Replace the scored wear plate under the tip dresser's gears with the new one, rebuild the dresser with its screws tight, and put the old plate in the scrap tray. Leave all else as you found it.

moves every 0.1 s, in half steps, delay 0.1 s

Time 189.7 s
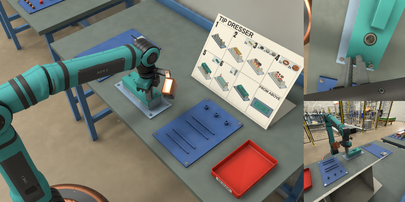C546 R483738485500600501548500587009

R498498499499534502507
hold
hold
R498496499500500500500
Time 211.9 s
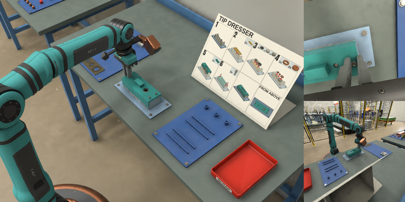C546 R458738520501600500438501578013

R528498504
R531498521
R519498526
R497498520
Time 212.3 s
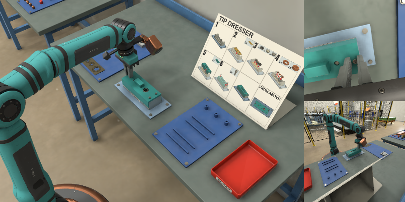C546 R461738521500600500438500578013

R474498502
R464498483
R471498473
R488496473
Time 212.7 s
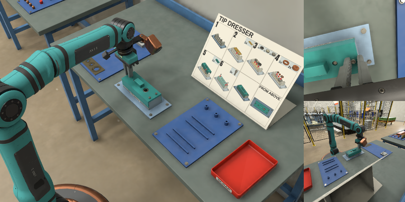C546 R459738521501600500438501578014

R513496488
R530498504
R528498523
R518498527
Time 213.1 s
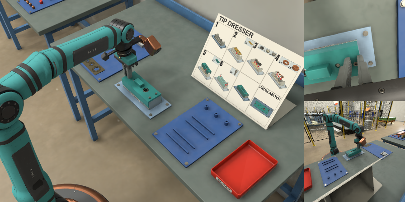C546 R460738520500600500438500578013

R494498517
R472498501
R466498482
R471498473
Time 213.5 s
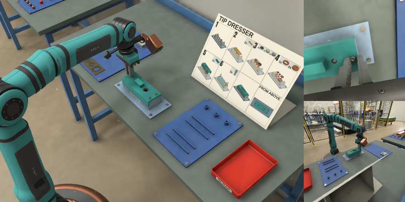C546 R460738522500600500438500578014

R489498483
R508498501499500502503
R514498507499500502500
hold
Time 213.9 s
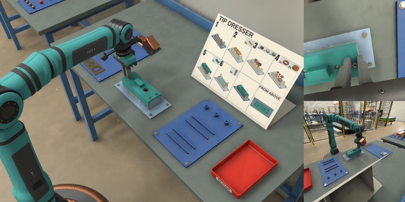C546 R458738520500600500438500578016

R504496501
hold
hold
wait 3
R491498490500500500497
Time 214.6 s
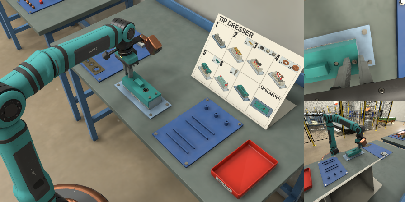C546 R460738521500600500438500578016

R489498483
R501498485
R518498498
R524498517
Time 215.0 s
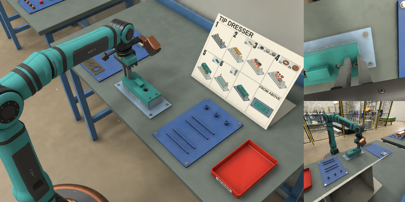C546 R459738519500600500438500578014

R520498526
R500498519
R475498504501500498500
R466498482
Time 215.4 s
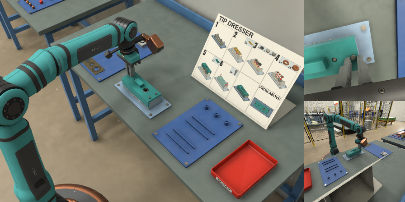C546 R461738522499600500438500578013

R472498471
R495498477
R520498492
R531498513
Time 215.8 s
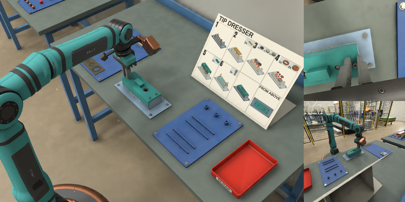C546 R458738519500600500438500578013

R527498526
R509498516
R490498499500500500503
R482498490
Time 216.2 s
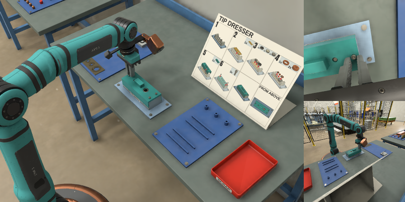C546 R462738522500600500438500578013

hold
R493498495
hold
hold
hold
